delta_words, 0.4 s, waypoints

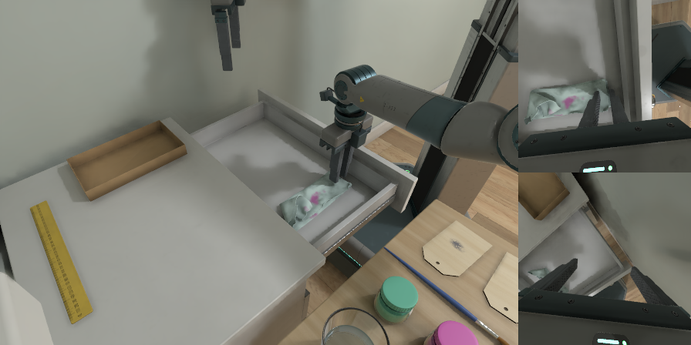R -87 358 831, 0 100 0, 11 0 99, 128. L 185 592 599, 0 100 1, 78 0 62, 22. Camera 1268, -3 69 72, 100 4 0

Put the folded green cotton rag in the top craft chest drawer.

R right 0 tipaway 0 L right 9 up 103 away 7
